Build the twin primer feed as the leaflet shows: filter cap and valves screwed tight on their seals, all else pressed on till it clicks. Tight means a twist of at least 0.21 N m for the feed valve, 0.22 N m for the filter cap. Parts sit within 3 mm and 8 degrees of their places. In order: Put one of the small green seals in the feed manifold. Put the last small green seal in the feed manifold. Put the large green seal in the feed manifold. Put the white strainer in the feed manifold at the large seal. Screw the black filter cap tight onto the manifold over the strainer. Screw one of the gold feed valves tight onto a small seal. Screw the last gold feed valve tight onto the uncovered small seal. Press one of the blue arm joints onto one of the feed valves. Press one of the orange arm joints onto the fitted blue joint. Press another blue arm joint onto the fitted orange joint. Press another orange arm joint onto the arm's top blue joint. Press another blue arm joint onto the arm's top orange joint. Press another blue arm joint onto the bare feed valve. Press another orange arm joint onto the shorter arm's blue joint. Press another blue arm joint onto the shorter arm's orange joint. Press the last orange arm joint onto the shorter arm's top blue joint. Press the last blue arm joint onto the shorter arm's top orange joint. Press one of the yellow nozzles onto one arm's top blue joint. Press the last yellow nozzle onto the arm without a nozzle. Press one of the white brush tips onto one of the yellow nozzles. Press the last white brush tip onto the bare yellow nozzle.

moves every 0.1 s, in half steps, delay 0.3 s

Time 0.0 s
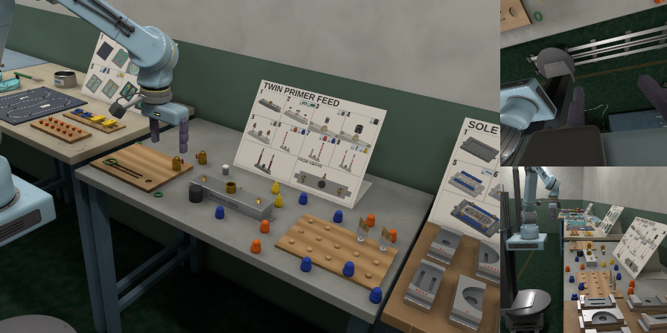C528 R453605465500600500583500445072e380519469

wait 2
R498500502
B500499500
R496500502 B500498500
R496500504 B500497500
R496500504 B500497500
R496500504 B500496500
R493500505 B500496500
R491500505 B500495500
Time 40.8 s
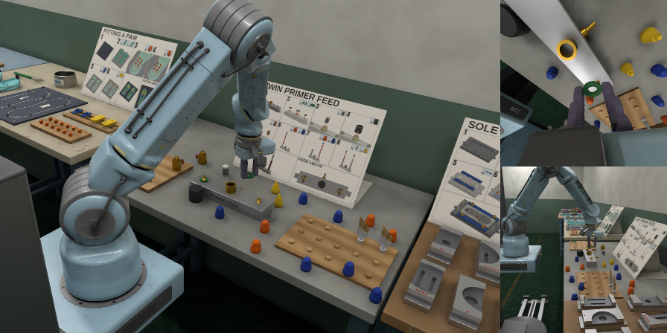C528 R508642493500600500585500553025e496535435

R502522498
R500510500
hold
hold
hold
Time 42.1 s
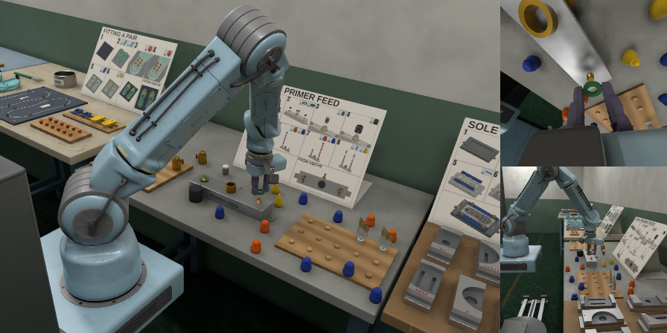C528 R514650488500600500585500553025e502539433

R500508500
R500510500
R500510500
R500510500
R500508500
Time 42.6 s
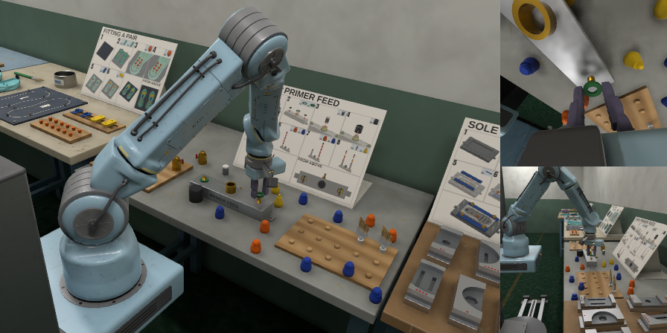C528 R514653488500600500585500553025e503540435

R500506500
R500504500
R500504500
R500506500
R500506500
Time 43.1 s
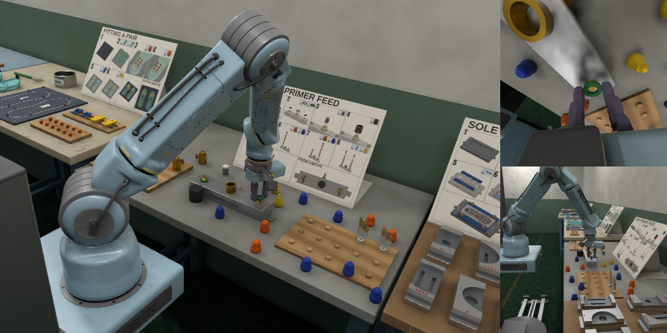C528 R514655488500600500585500553025e504541435

R500504500
R500504500
R500504500
R500504500
R500504500
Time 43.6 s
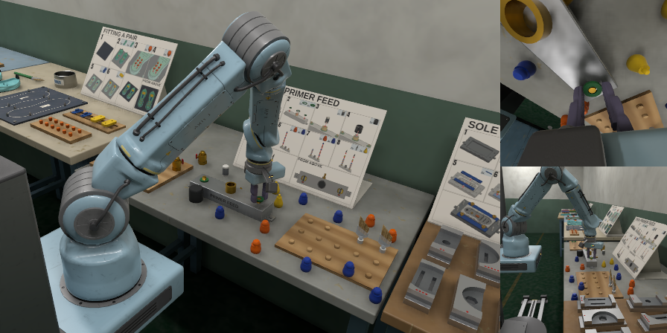C528 R514656488500600500585500553025e504542436

R500506500
R500506500
R500504500
R498504500
R498504500
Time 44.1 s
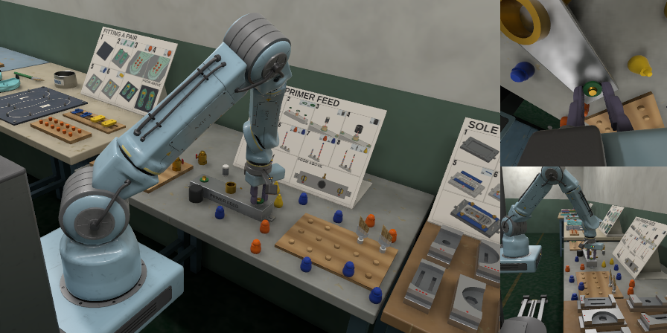C528 R514657488500600500585500553025e505543437

R500506500
hold
R500500500
hold
hold
hold
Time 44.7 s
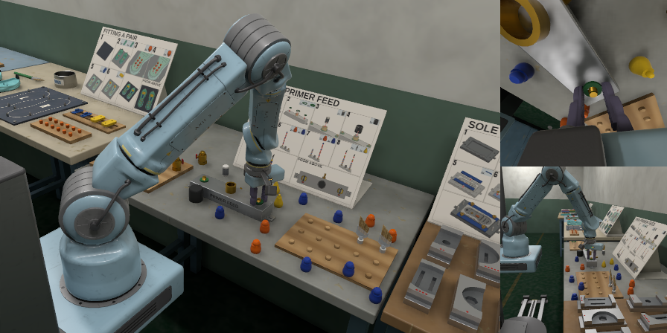C528 R513658488500600500585500553025e505543437

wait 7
R500500500500500500515
R500500500500500500511
hold
hold
hold
hold
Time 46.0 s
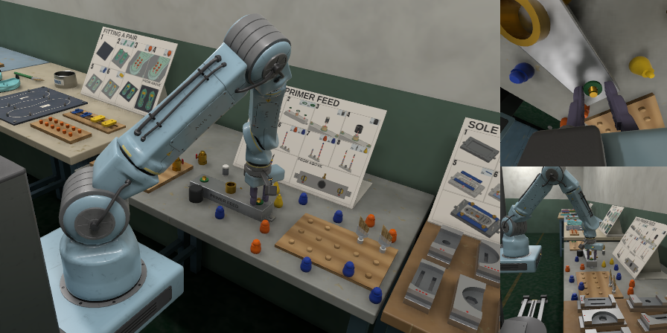C528 R513658488500600500585500553033e505543437

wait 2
R500486500
R500472500
R498454500
R494444503
R471446511500498500500
R448456523500494500503
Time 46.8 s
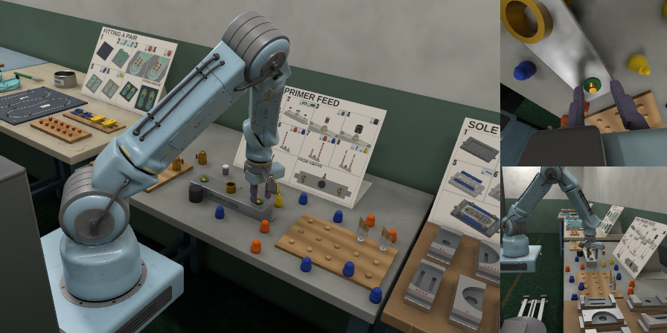C528 R513654488500600500585500553036e502540435

R431476532500492500500
R423492535500492500500
R416500537500490500500
R416500537500490500503
R418502537500490500500e478500540
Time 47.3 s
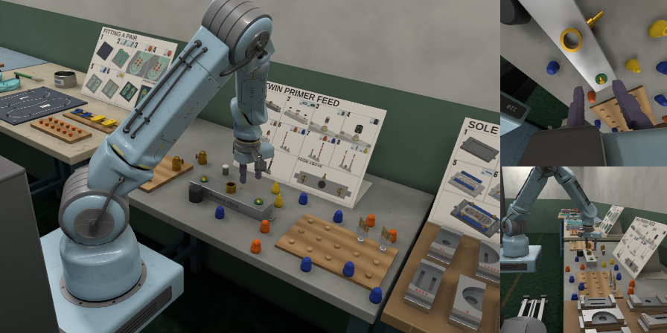C528 R503643492500600500583500556039e495534435

R420502537500490500500
R420500537500490502500
R416498537500490500504
R419500535500490500500
R419500535500490500500
